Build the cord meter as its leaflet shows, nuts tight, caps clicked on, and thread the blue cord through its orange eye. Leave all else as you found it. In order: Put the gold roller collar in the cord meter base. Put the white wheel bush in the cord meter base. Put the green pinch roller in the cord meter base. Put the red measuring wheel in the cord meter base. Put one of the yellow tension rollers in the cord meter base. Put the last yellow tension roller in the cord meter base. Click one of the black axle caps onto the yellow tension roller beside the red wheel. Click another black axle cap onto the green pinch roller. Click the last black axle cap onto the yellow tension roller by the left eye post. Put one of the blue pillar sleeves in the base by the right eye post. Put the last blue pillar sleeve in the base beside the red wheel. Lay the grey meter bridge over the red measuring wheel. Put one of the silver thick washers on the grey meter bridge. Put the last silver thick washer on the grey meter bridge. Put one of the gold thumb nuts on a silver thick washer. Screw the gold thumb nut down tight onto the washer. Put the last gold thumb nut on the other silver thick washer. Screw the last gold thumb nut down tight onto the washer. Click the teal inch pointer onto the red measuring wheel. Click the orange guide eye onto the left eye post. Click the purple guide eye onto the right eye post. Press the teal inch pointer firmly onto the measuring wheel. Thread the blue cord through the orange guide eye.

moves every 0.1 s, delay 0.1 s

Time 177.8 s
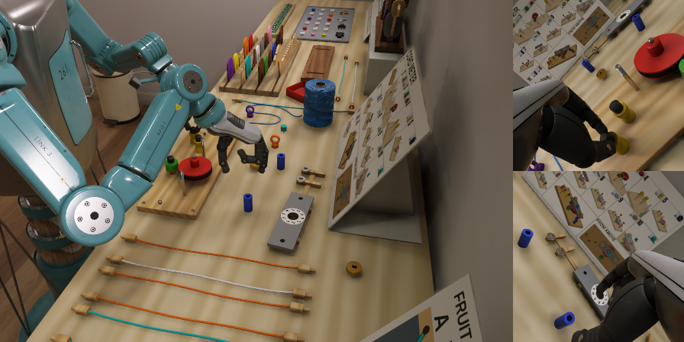C536 R492631433499600500600501499039t515510624i515584625m506543574e433614376 L455644498500600500405500530004t515467624i516441625m506455563e384617557

hold
L500499500
hold
L500499499
hold
hold
hold
hold
hold
hold
L500499500
L500498500
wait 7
L500500500
hold
hold
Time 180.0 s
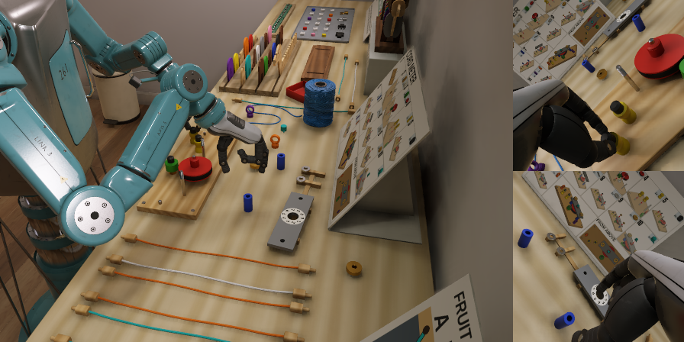C536 R492631433499600500600501499039t515510624i515584625m506543574e433614376 L455644498500600500405500530004t516467624i516440626m506455563e385617557

hold
L500500500
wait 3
Lt502491497i501509497
Lt500497499i500503499
Lt500501500i500499500
Lt500501500i500499500
Lt500502500i500498500
Lt500502500i500498500
Lt500504500i500496500
Lt500502500m500501503
Lm500501506
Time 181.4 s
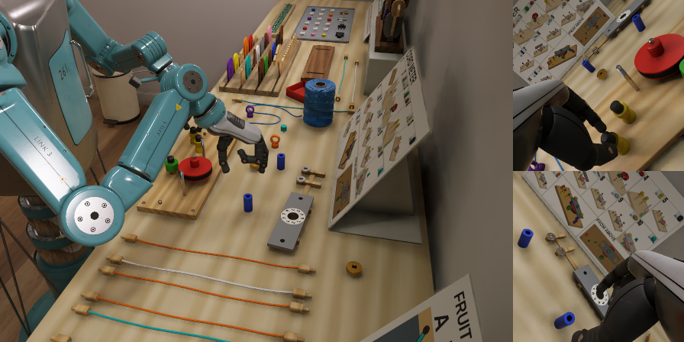C536 R492631433499600500600501499039t515510624i515584625m506543574e433614376 L455644498500600500405500530011t516472624i516436626m506455563e385617557

Li499499500m500500506
Lt500503500i499497500m500500505
L500499500m500499504
L499498500m500500502
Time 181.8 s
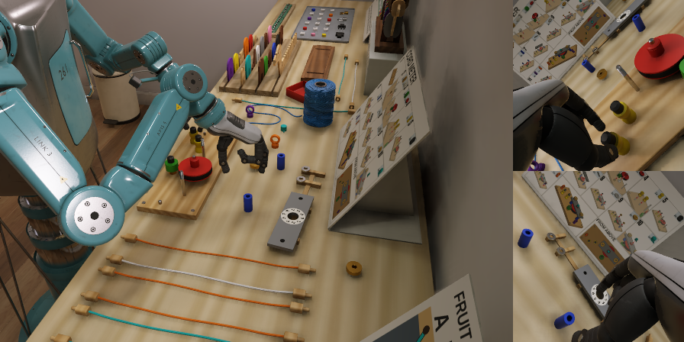C536 R492631433499600500600501499039t515510624i515584625m506543574e433614376 L455644498500600500405500530014t515473624i515432626m506456570e385617557

Lm500500502
L500499500m500500502
hold
Lm500500502
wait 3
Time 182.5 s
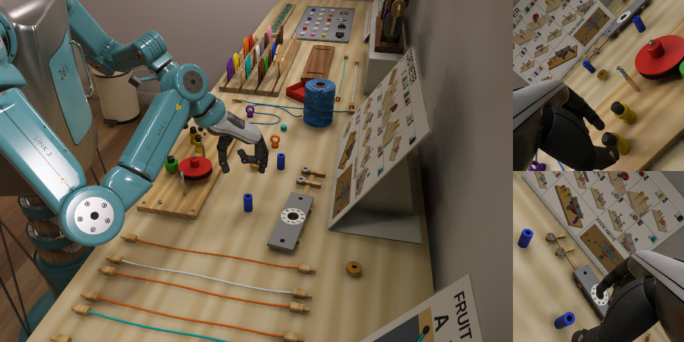C536 R492631433499600500600501499039t515510624i515584625m506543574e433614376 L455643498500600500405500530016t515475624i515431626m507456574e385617557

Rt500497501i501504501m500500506
Rt500490501i503511501m499506524
Rt500484500i505516500m498530544
Rt501483498i504513499m500553542
Rt501488498i502507499m502554525
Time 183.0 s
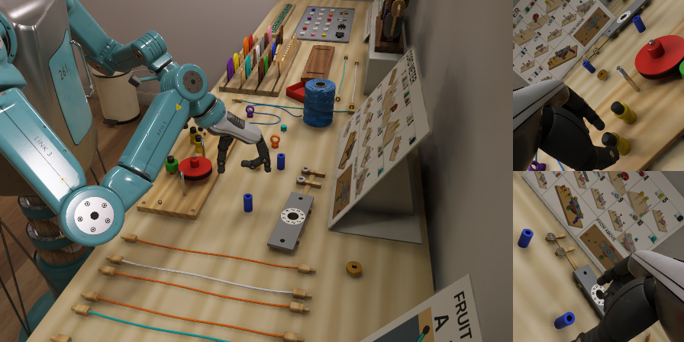C536 R492631433499600500600501499068t515496625i520600626m506558612e433614376 L455643498500600500405500530016t515475624i515431626m507456574e385617557

Ri501504499m499534506
Rm499516499
Rm498506499
Rt500503501i500498501m499499500 L500498500
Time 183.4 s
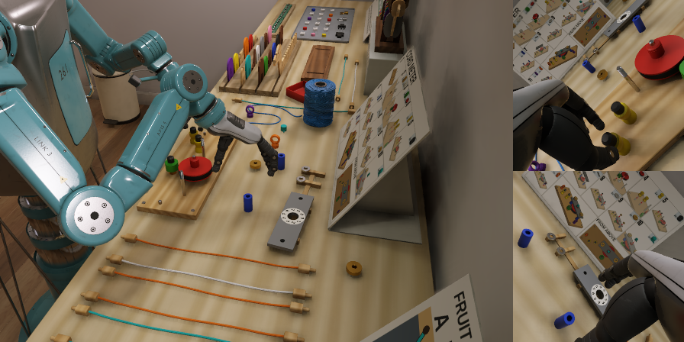C536 R492631433499600500600501499096t516488623i521605624m505605625e433614376 L455643498500600500405500530016t515475624i515431626m507456574e385617557

R500502500 L500494500
R501503500500501500500t500507501i500497501m500496500 L500488500
R501505500500502500500t500507501i500495501m500495500 L501482501
R501507501500503500500t500508500i500492500m500492500 L504479503
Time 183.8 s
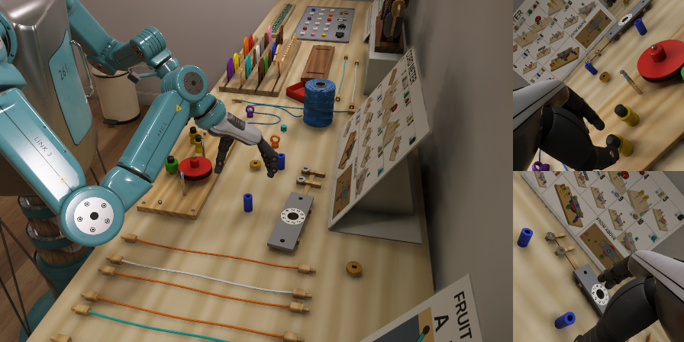C536 R492632433499600500600501498094t516494624i521602625m504602625e433614376 L455640498500600500405500530016t515475624i515431626m507456574e386617557

R501508501500503500500t499511500i501489500m500488500 L511481508500499500500
R501509501500503500500t499511500i501491499m500488500 L517483513500497500500
R502509500500503500500t500511500i500490500m500488500 L521486516500496501500
R502508500500503500500t500512500i500489500m500488500 L523488518500496501500
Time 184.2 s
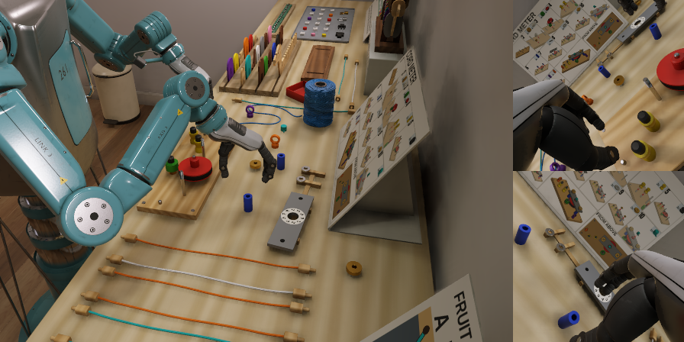C536 R492636434499600500600501494068t515506625i521589625m504588625e432615377 L460632502500600500404500527016t515475624i515431626m507456574e392615558

R502508500500503500500t500511500i500488500m500488500 L523489519500496500500
R501509501500503500500t500510500i500489500m500489500 L523488519500496500500t500501500
R501509501500504500500t500508500i500495500m500495500 L524488518500496500500
R502509501500504500500t500502500i500495500m500496500 L524488517500497500500
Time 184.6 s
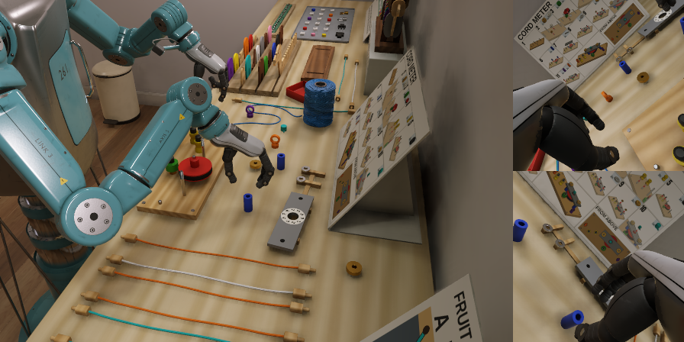C536 R493639434499600500599501489041t515519625i521575626m504574625e431616379 L470627510499600500402499522016t515475624i515431626m507456574e397611559

R502508500t500499500i500499500m500499500 L524488518500497499500
R501507500500502500500t500503499i500496499m500497499 L523488518500496499500
R501504500t500502500i500499500m500499500 L523488518500496500500
R501502501500501499500t500504500i500497500m500499500 L522489518500496500500
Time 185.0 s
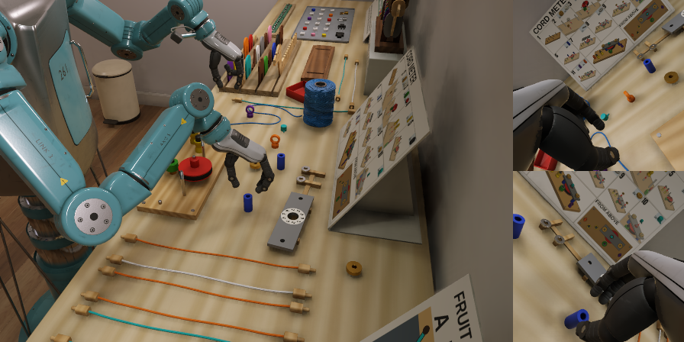C536 R494643434499600501599501485035t515522624i521571625m504571625e430617380 L480622518500600500401500516017t515475624i515431626m507456574e403607560

Rt501507499i500495500m500498500 L520490516500496500500
R500501500t500499500i500501500m500501500 L516491513
Ri500502500m500501500 L512494509500498499500
L508496506
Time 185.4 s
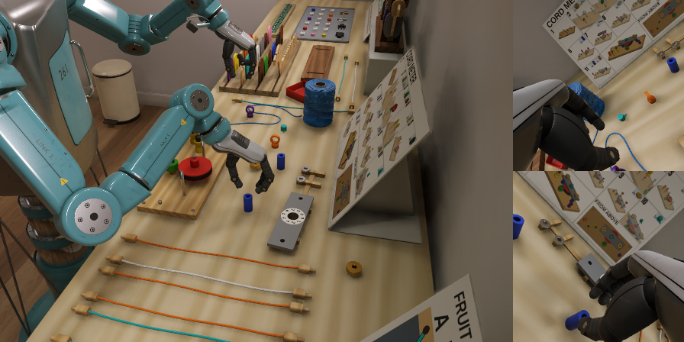C536 R494643434500600500599500484030t515525624i521570625m504571625e430617380 L488617525499600500401499512017t515475624i515431626m507456574e408603560

Rt500499500 L504498503
hold
hold
R500502500
R500503500
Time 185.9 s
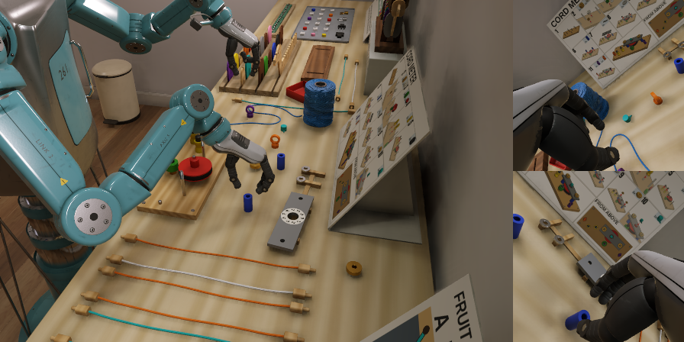C536 R494643434500600500599500484034t515523624i521571625m504571625e430617380 L489617526500600499401500511017t515475624i515431626m507456574e409603560

R499505500
R499507500
R500509500
R500509500
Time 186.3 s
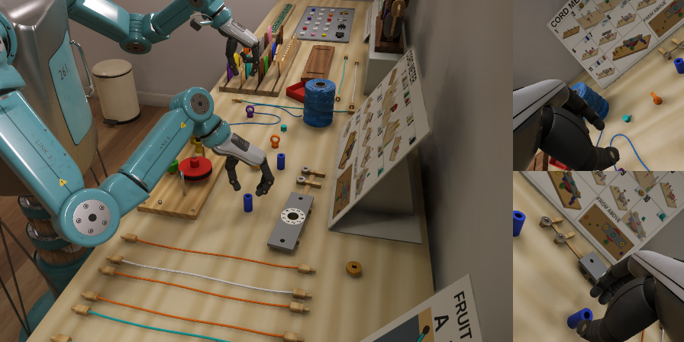C536 R494645434500600500599500485034t515523624i521571625m504571625e429618380 L489617526500600500401500511017t515475624i515431626m507456574e409603560

R500509501
R500509501
R500508500
R500507500
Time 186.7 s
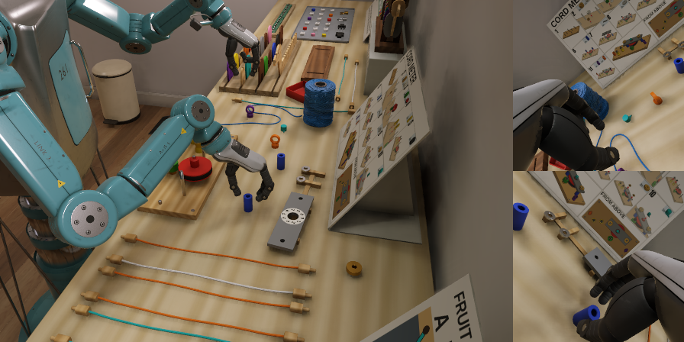C536 R494649434500600500599500484034t515523624i521571625m504571625e427618380 L489617526500600500401500511017t515475624i515431626m507456574e409603560

R500505500
R499504500
hold
hold
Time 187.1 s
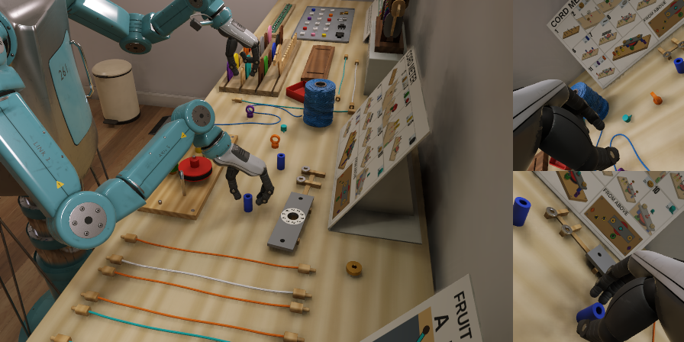C536 R494651434500600500599500484034t515523624i521571625m504571625e427619380 L489617526500600500401500511017t515475624i515431626m507456574e409603560

hold
Rt500505500i500495500m500495500
hold
Rt500505500i500495500m500495500
Rt500504500i500495500m500495500
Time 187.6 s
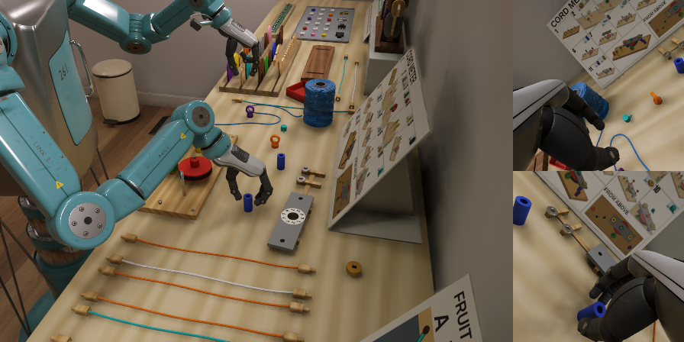C536 R493652434500600500599500485029t515525624i521568625m504569625e426619380 L489617526500600500401500511017t515475624i515431626m507456574e409603560

Rt500504500i500495500m500495500
Rt500504500i500495500m500495500
Rt500504500i500495500m500495500
Rt500504500i500495500m500495500
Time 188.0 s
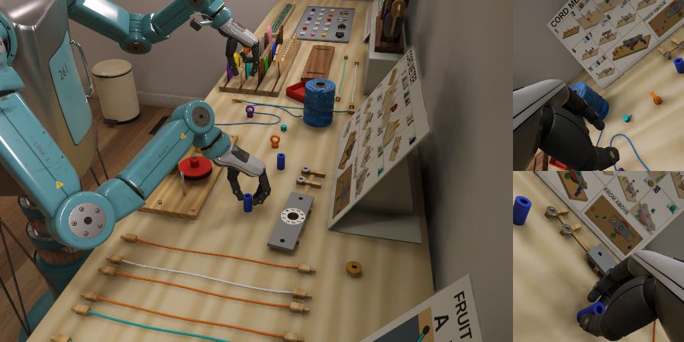C536 R493652434500600500599500485016t515531624i521562625m504562625e427619380 L489617526500600500401500511017t515475624i515431626m507456574e409603560

Rt500499500i500494500m500501500
Ri500494500
Ri500494500
Rt500505499i500498499m500497499
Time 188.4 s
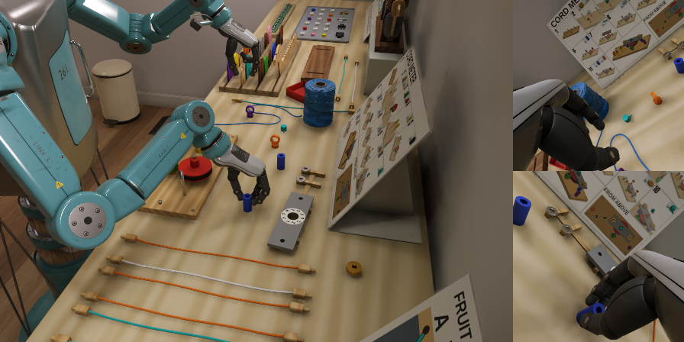C536 R493652434500600500599500485013t515530625i521555626m504562626e427619380 L489617526500600500401500511017t515475624i515431626m507456574e409603560

Rt500509498i500497498m500495499
Rt500507498i500499498m500496499
Rt500505499
Rt500505499m500496499
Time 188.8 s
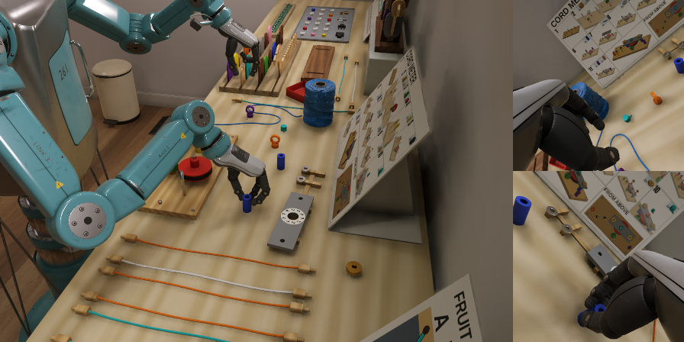C536 R493652434500600500599500484008t516534624i521552624m504561626e427619380 L489617526500600500401500511017t515475624i515431626m507456574e409603560

Rt500506498i499498499m500495498
Rt500507498
hold
Rt499507498m501495498
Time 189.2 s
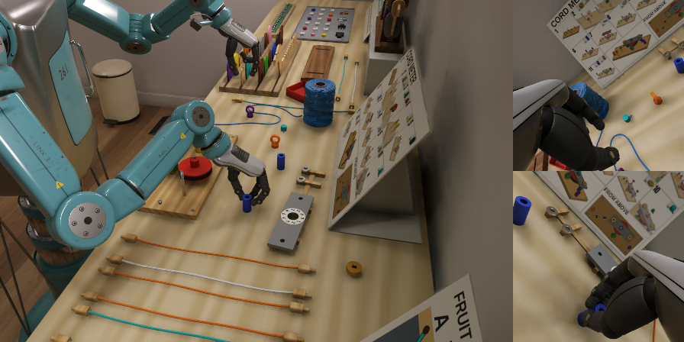C536 R493652434500600500599500485007t516534624i521552624m504561626e427619380 L489617526500600500401500511017t515475624i515431626m507456574e409603560

Ri500498500
R501497500
R501493500
R500486500
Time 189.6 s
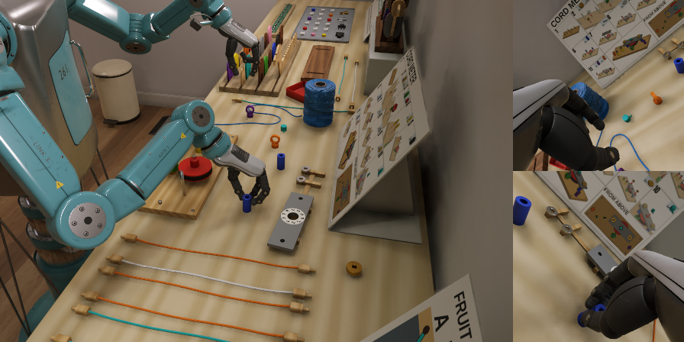C536 R494651434500600500599500485007t516534624i521552624m504561626e427619380 L489617526500600500401500511017t515475624i515431626m507456574e409603560

R499480500
R498476500e510494500
R496473501
R491475502
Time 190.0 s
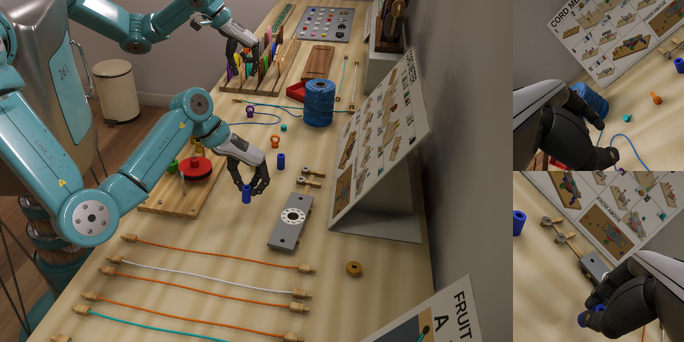C536 R493645434500600501599500485007t516534624i521551624m504561626e429617380 L489617526500600500401500511017t515475624i515431626m507456574e409603560

R484479503
R477483503
R474485504
R476487505t499508498i500498499m500494498
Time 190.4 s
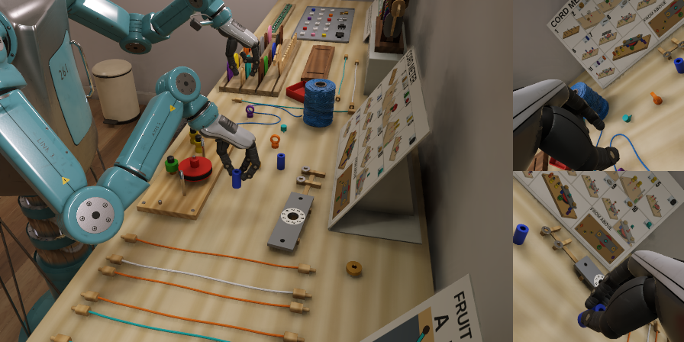C536 R487634435500600501599500485007t516534624i521551624m504561626e430617381 L489617526500600500401500511017t515475624i515431626m507456574e409603560

R479489504t499509497i500497498m500493497
R482489506t499508498i500498499e484514524
R481490506t498506498i500499500m500494497e455530557
R475492505e443529566
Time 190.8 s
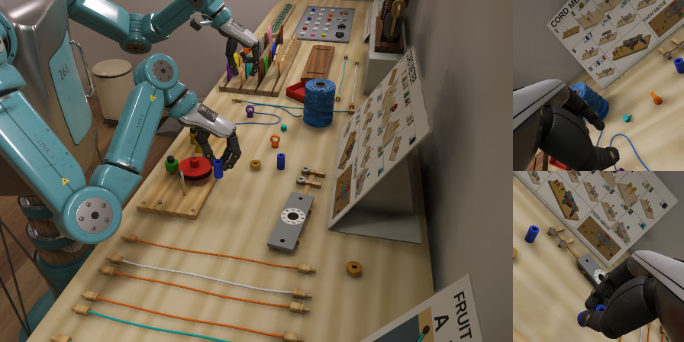C536 R478629437500600501599500485006t516535624i521551624m504561626e427620385 L489617525500600500401500511017t515475624i515431626m507456574e409603560

R471496504t499508498e451517550
R471499506t499509497i500498499m501493497e463508530
R473501508t499510497e471504517
R476502508t499508498i500499500e477501509
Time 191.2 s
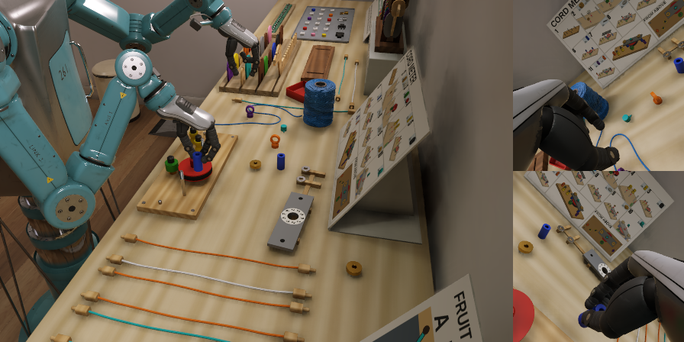C536 R466626439500600501599500485006t516535624i521550624m504560625e406629406 L489617526500600500401500511017t515475624i515431626m507456574e410603560

R481502507t499505498i500501500m500494497e483500505
R487502505t498501500m500495499
R493501503500500501500
R497501501
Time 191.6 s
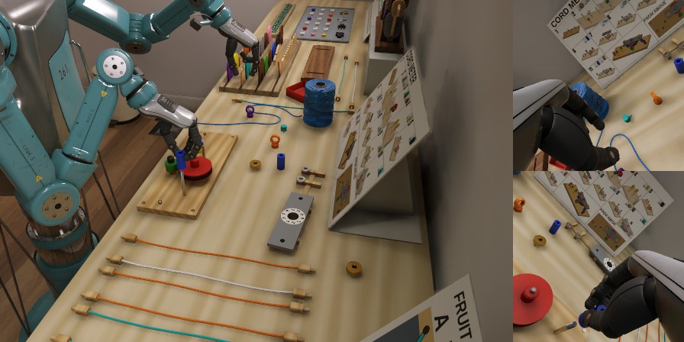C536 R458627442500600501599500484005t515535624i521550624m504560625e398629408 L489617526500600500401500511017t515475624i515431626m507456574e409603560

R499500500t499504499
hold
hold
R501501500
R501504501e502500496
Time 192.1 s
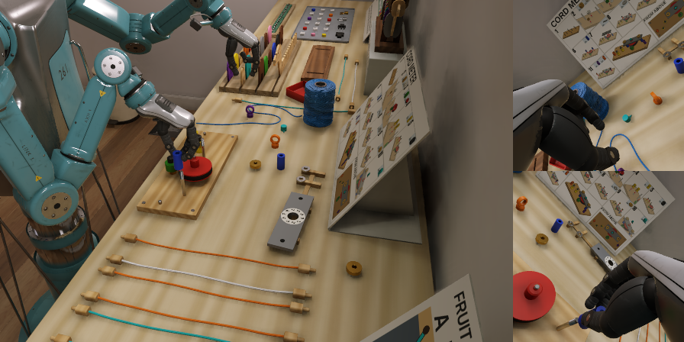C536 R457627442499600501599501484006t515534624i521551624m504559626e398629408 L489617526500600500401500511017t515475624i515431626m507456574e409603560

R501505502e502500494
R501505503
R501505503
R501504501
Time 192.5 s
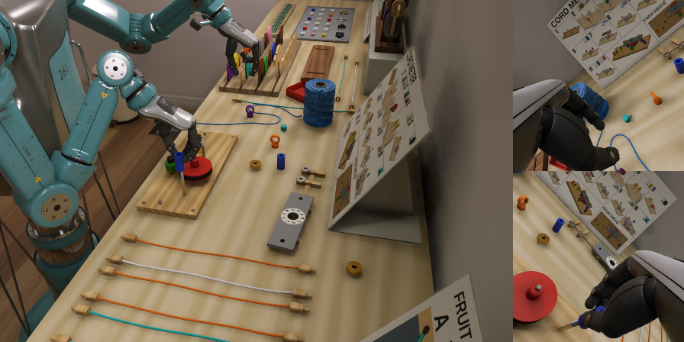C536 R457629443499600501599501485006t515534624i521551624m504559626e398629407 L489617526500600500401500511017t515475624i515431626m507456574e409602560

R501502500
R500502500
R500503500
hold
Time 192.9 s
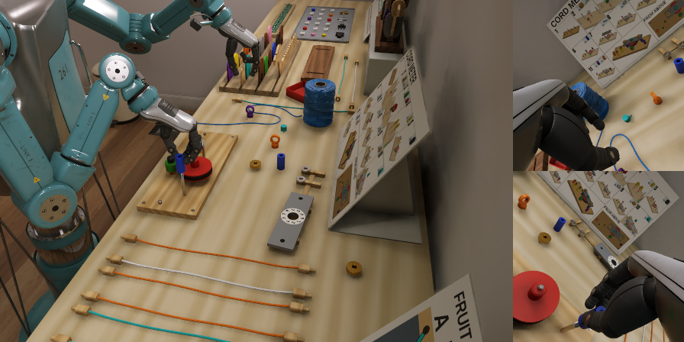C536 R458630443499600501599501484006t515534624i521551624m504559626e397629406 L489617526500600500401500511017t515475624i515431626m507456574e409603560

R500502500
R500502500
R500502500
R500502500
